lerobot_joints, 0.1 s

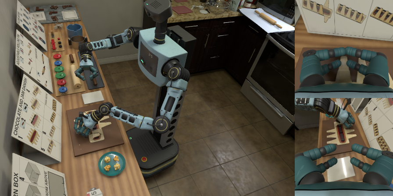R joints 14 53 -13 122 94 -61 53, 459 -129 166, 31 81 -50, 93 -36 0, 29, tips 19 -23 109, 19 23 109, -19 23 109, -19 -23 109. L joints 37 31 -52 97 10 -57 137, 628 113 44, 79 -14 -59, -17 -99 0, 0, tips 19 9 105, 19 -4 103, -19 -13 108, -19 14 108. Torso joints 712. Base. Camera 759 940 1076, -42 -59 -69, -86 51 8
{"right_j1.pos": 14.0, "right_j2.pos": 53.2, "right_j3.pos": -13.1, "right_j4.pos": 121.7, "right_j5.pos": 94.0, "right_j6.pos": -60.6, "right_j7.pos": 53.2, "right_grip.pos": 26, "right_thumb_x.pos": 18.6, "right_thumb_y.pos": -22.6, "right_thumb_z.pos": 109.1, "right_index_x.pos": 18.6, "right_index_y.pos": 22.6, "right_index_z.pos": 109.0, "right_middle_x.pos": -18.6, "right_middle_y.pos": 22.5, "right_middle_z.pos": 109.3, "right_ring_x.pos": -18.6, "right_ring_y.pos": -23.1, "right_ring_z.pos": 109.3, "left_j1.pos": 36.9, "left_j2.pos": 30.7, "left_j3.pos": -52.1, "left_j4.pos": 97.4, "left_j5.pos": 10.3, "left_j6.pos": -56.8, "left_j7.pos": 137.2, "left_grip.pos": 0, "left_thumb_x.pos": 18.6, "left_thumb_y.pos": 8.6, "left_thumb_z.pos": 105.0, "left_index_x.pos": 18.6, "left_index_y.pos": -3.8, "left_index_z.pos": 102.6, "left_middle_x.pos": -18.6, "left_middle_y.pos": -13.3, "left_middle_z.pos": 108.3, "left_ring_x.pos": -18.6, "left_ring_y.pos": 13.7, "left_ring_z.pos": 108.3, "t1.pos": 712.1, "forward.pos": 0.0, "left.pos": 0.0, "turn_left.pos": 0.0}

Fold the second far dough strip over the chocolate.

{"right_j1.pos": 13.9, "right_j2.pos": 53.2, "right_j3.pos": -13.1, "right_j4.pos": 121.7, "right_j5.pos": 94.0, "right_j6.pos": -60.6, "right_j7.pos": 53.2, "right_grip.pos": 26, "right_thumb_x.pos": 18.6, "right_thumb_y.pos": -22.2, "right_thumb_z.pos": 109.1, "right_index_x.pos": 18.6, "right_index_y.pos": 22.7, "right_index_z.pos": 108.9, "right_middle_x.pos": -18.6, "right_middle_y.pos": 23.3, "right_middle_z.pos": 108.7, "right_ring_x.pos": -18.6, "right_ring_y.pos": -23.7, "right_ring_z.pos": 108.7, "left_j1.pos": 35.2, "left_j2.pos": 33.0, "left_j3.pos": -51.3, "left_j4.pos": 102.9, "left_j5.pos": 7.3, "left_j6.pos": -57.4, "left_j7.pos": 139.4, "left_grip.pos": 0, "left_thumb_x.pos": 18.6, "left_thumb_y.pos": 6.9, "left_thumb_z.pos": 103.7, "left_index_x.pos": 18.6, "left_index_y.pos": -2.6, "left_index_z.pos": 102.4, "left_middle_x.pos": -18.6, "left_middle_y.pos": -1.7, "left_middle_z.pos": 100.3, "left_ring_x.pos": -18.6, "left_ring_y.pos": 2.0, "left_ring_z.pos": 100.2, "t1.pos": 712.1, "forward.pos": -0.1, "left.pos": 0.0, "turn_left.pos": 0.0}
